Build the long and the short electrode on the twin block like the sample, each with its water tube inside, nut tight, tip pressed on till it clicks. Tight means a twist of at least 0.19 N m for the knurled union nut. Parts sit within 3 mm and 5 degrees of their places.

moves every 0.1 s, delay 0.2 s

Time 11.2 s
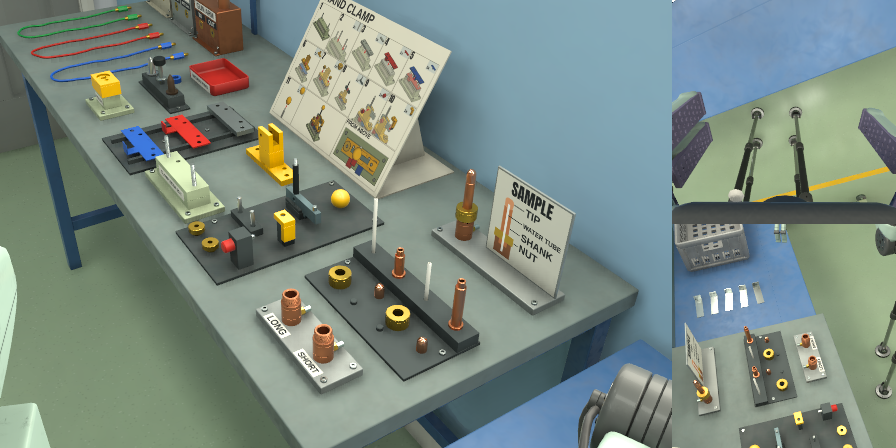C535 R559660335500600500518500402120e502613265

hold
B501503503
B503510512
B505520523
B506529533
B507534538
B508536540
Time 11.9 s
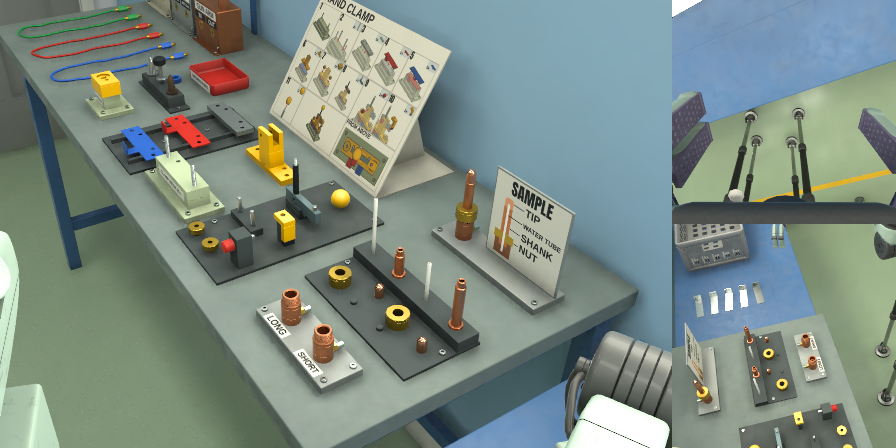C535 R558660347500600500523500403120e504613272

B508532536
B506526530
B504517519
hold
hold
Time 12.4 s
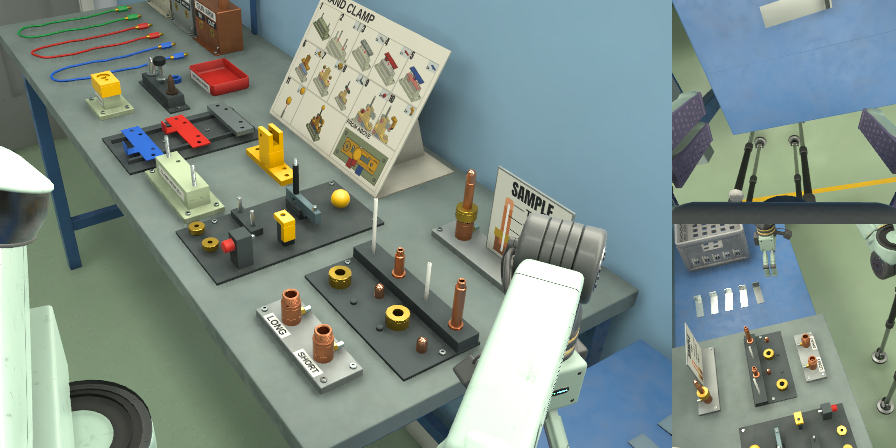C535 R553660385500600500535500406120e509613307

hold
hold
hold
hold
hold
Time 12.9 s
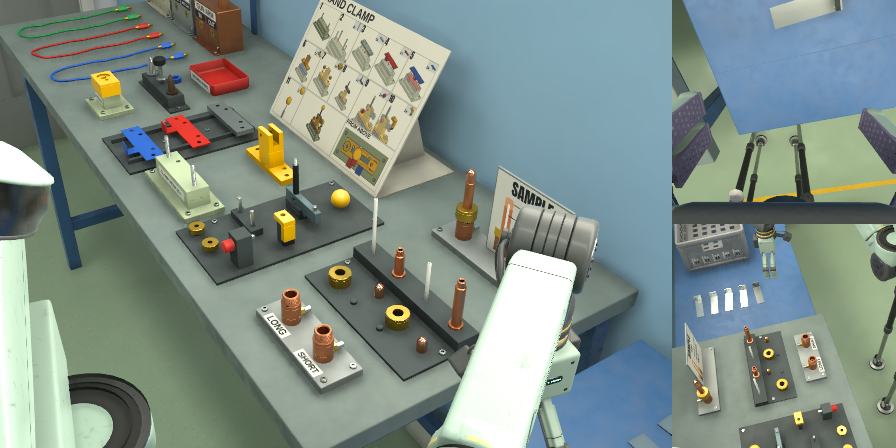C535 R553660385500600500535500406120e509613307

R500490501500500500460e504504501
R499480504500499500460e508506504
R497470511500499500460e509499512
R494467520500499500460e507488520
R490473535500498500460e515491529
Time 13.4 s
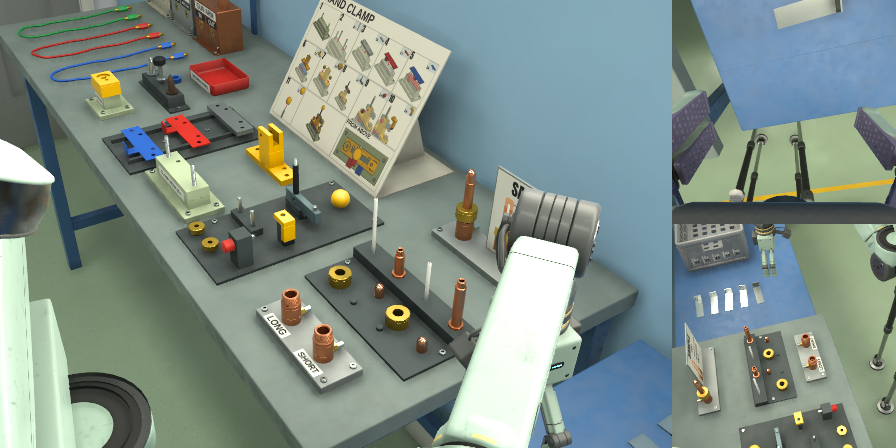C535 R552655386500600500536500407111e511614308

R487484546499498500460e523499536
R486494553500497500460e523499540
R485498555500497500464
R484500554500497500500e518500543
R485501553500497500500e520507545
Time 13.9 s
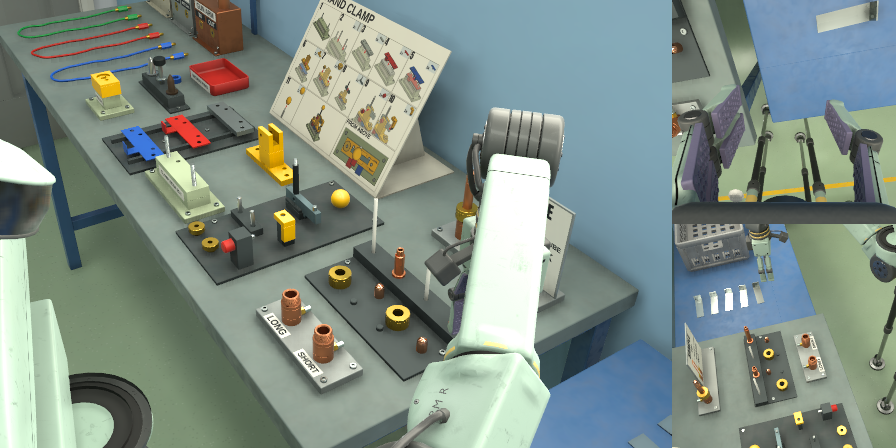C535 R546645410500600500540500408062e520611327

R486501554501497500500
R485500555501497500500
R484500554500497499500
R485501553500497499500
R485501554501497500500
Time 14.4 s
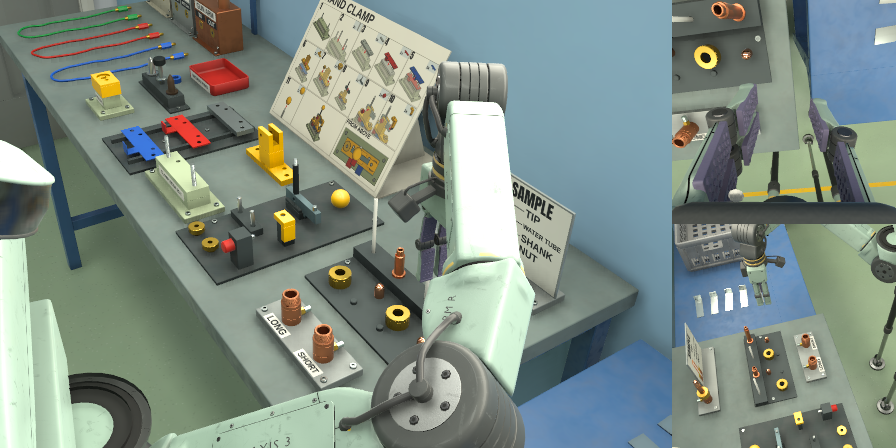C535 R538645434500600500544500410045e526611347

R485501555501497500500
R485501555501497500500
R485500555501497499500
R485501554501497499500
R485501555501497500500
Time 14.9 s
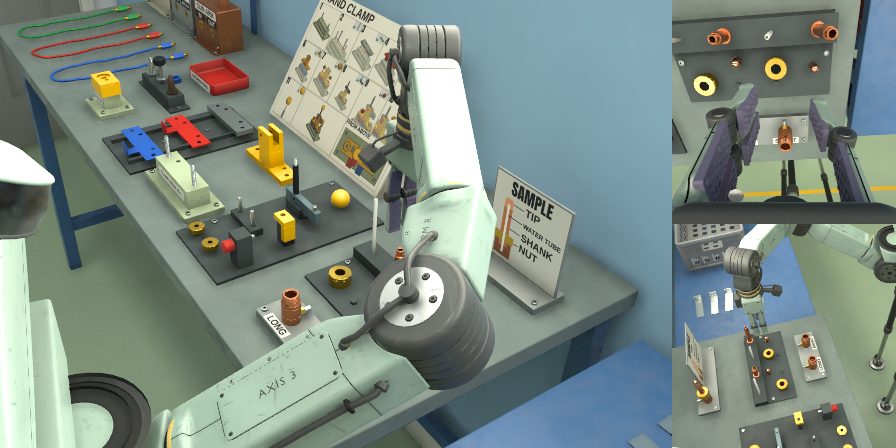C535 R529646465500600499549499413045e524611379

R486501554501497500500
R486500552501497500500
R488500546501498499500
R490501538501498499500
R493501527
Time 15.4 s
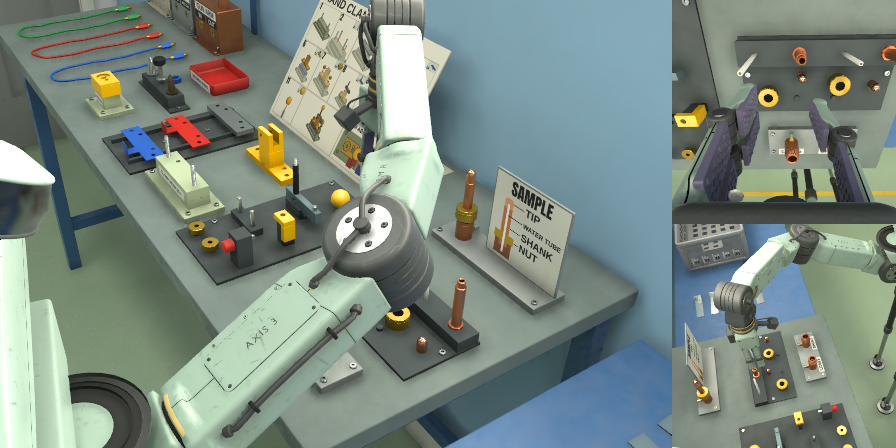C535 R522646489499600499553500415045e516614402

R496500518
R499500509
hold
hold
hold
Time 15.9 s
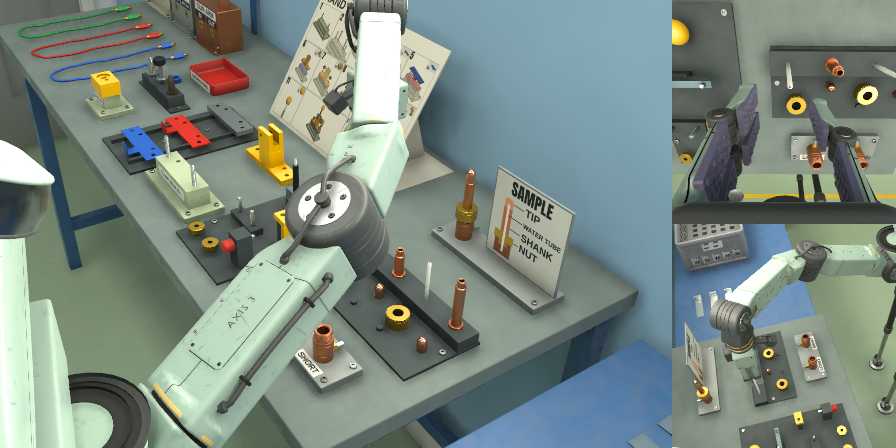C535 R519646500500600500554500416045e505616416

hold
hold
R504509500500500500479
R507519500
R508528500
R506531500
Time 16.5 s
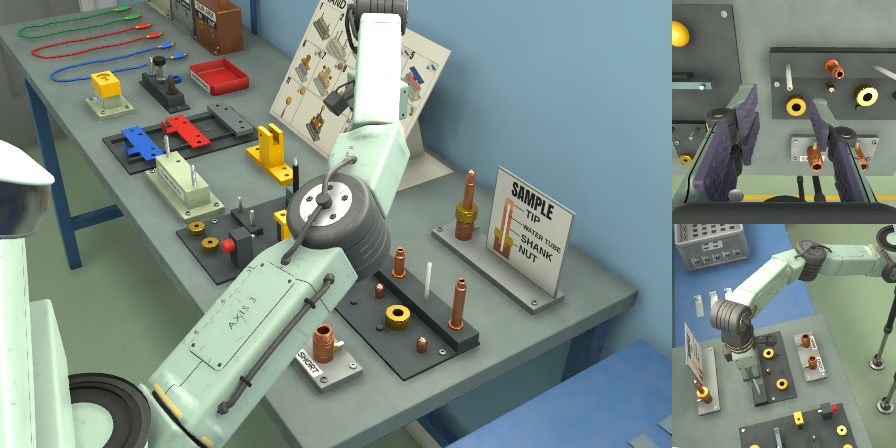C535 R520647500500600500554500416044e506616416

R503529500
R501525500
R500518500
R500512500
hold
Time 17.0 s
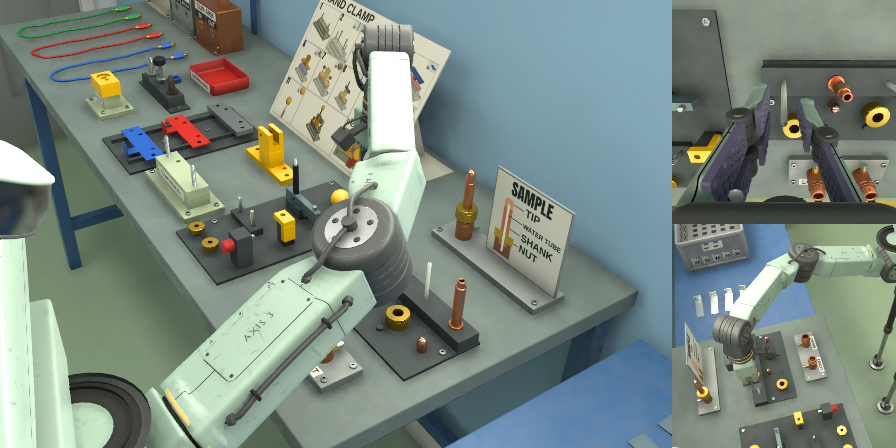C535 R522662500500600500554500416024e513623413

R500502500
hold
hold
R500500500500500500476
hold
hold
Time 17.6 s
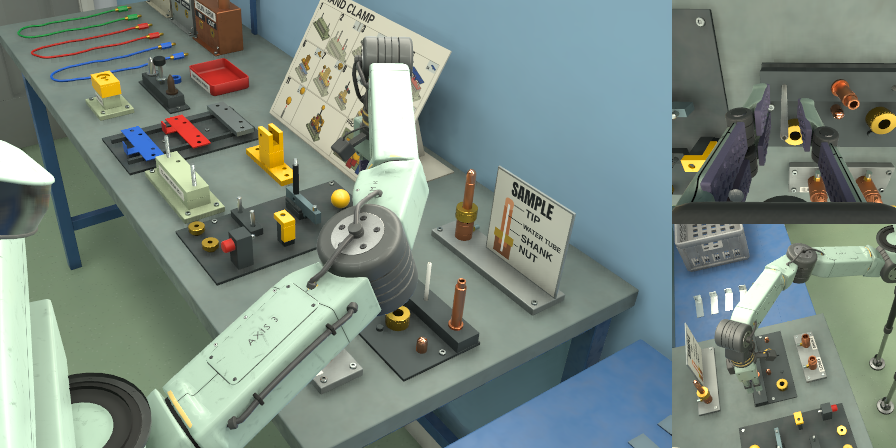C535 R522664500500600500554500416023e514624412

hold
hold
hold
hold
hold
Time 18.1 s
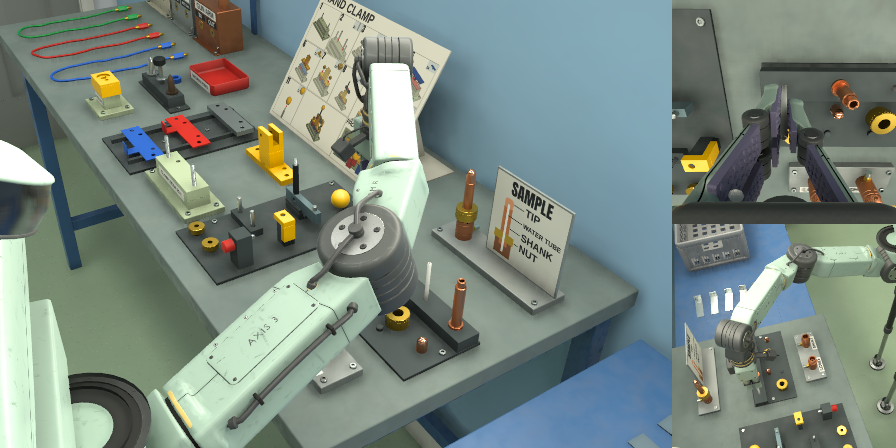C535 R522664500500600500554500416005e514624412

R500494500
R500484500
R497475497
R493472492
R484475482e504481482
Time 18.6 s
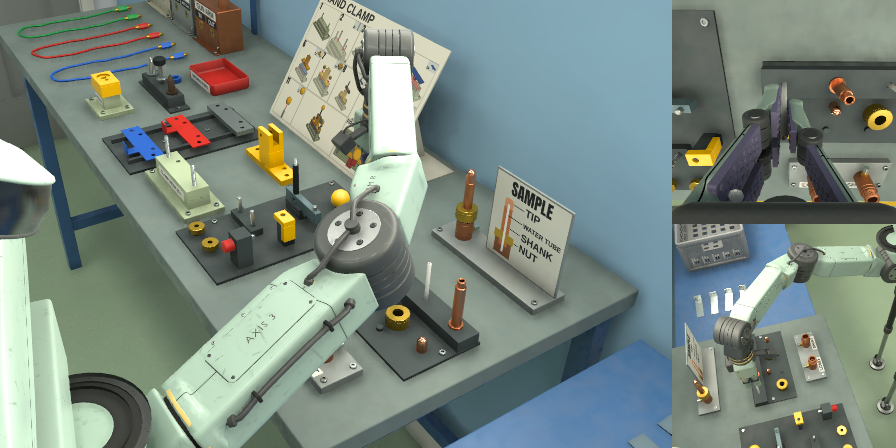C535 R522659499500600500554500416005e512621413

R474480469e512479467
R466487459
R463492456
R462494456e518498464
R463494457e515502470
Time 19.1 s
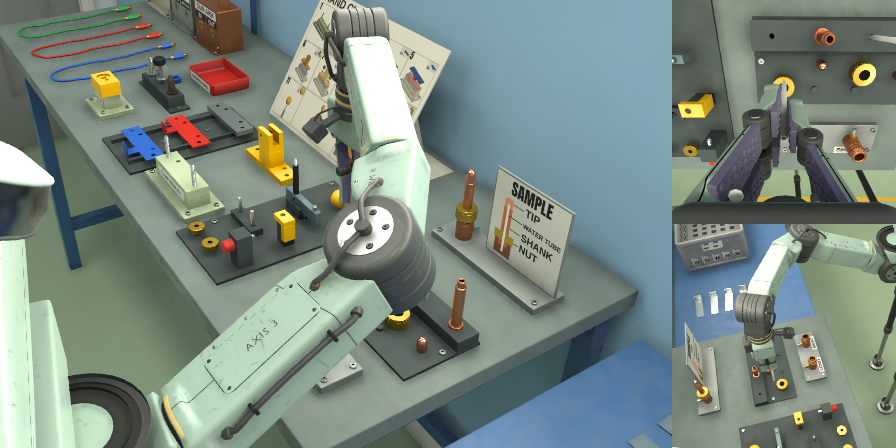C535 R509650484501600501554500416005e518612396

R466495460
R470495464
R477496472
R483498481
R490499488
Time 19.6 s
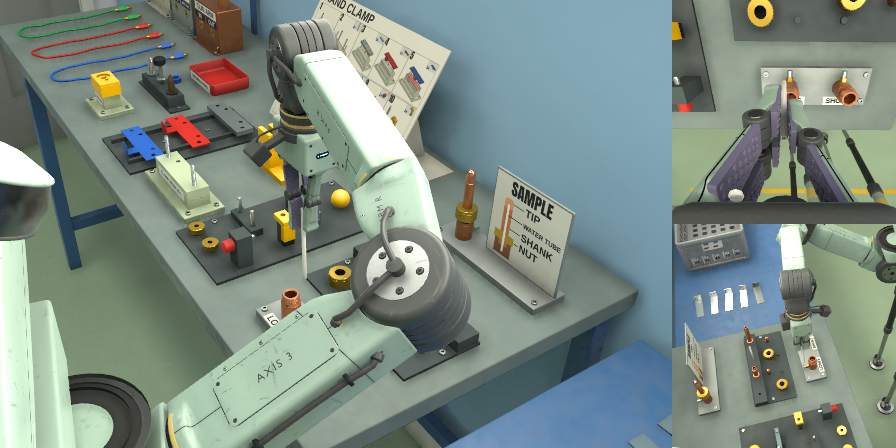C535 R494647466501600501554500416005e522611385

R495499495
hold
hold
hold
R500508500
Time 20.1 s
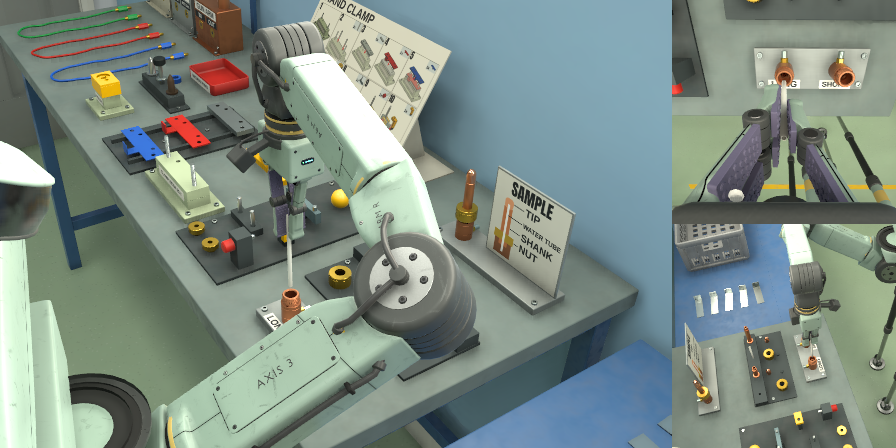C535 R490647462500600500554500416005e523610381

R500516500
R501519500
R500518499
R500516499
R500514500
